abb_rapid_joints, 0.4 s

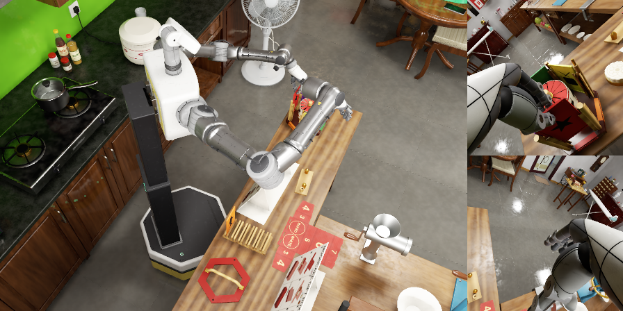R joints 70 96 -41 101 -88 79 -153, 559 -401 642, 0 0 -100, 100 0 0, 104, tips 9 -10 133, 25 112 135, 6 113 135, -11 113 131. L joints 46 31 -38 76 65 -59 -23, 750 148 215, 3 -3 -100, -56 83 -4, 0, tips 17 -41 134, 26 -58 135, 7 -56 135, -11 -46 60. Torso joints 931. Base. Camera -206 -1312 1898, 22 56 -80, 93 -36 1
T_ROB_R: MoveAbsJ [70.4,95.7,-41.4,100.9,-88.2,79.2,-153.0], vmax, fine, tool0;
T_ROB_R: g_MoveTo 103.7;
T_ROB_R: Set_thumb [8.8,-9.9,133.1];
T_ROB_R: Set_index [24.9,112.3,134.9];
T_ROB_R: Set_middle [6.5,112.6,135.3];
T_ROB_R: Set_ring [-11.4,113.1,131.3];
T_ROB_L: MoveAbsJ [45.8,31.3,-38.5,76.5,65.3,-59.4,-22.9], vmax, fine, tool0;
T_ROB_L: g_MoveTo 0.0;
T_ROB_L: Set_thumb [17.0,-41.2,134.5];
T_ROB_L: Set_index [25.6,-58.1,135.2];
T_ROB_L: Set_middle [7.5,-56.3,134.8];
T_ROB_L: Set_ring [-10.7,-46.3,59.8];
Set_torso [931.3];
Set_base [0.0,0.0,0.0];

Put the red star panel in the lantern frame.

T_ROB_R: Set_index [24.9,112.2,134.9];
T_ROB_R: Set_middle [6.5,112.5,135.3];
T_ROB_R: Set_ring [-11.4,113.0,131.4];
T_ROB_L: MoveAbsJ [44.3,28.6,-39.5,70.9,64.9,-55.1,-27.2], vmax, fine, tool0;
T_ROB_L: Set_thumb [16.0,-57.2,128.4];
T_ROB_L: Set_index [23.5,-50.6,132.2];
T_ROB_L: Set_middle [6.0,-47.4,130.3];
T_ROB_L: Set_ring [-10.7,-46.2,60.1];
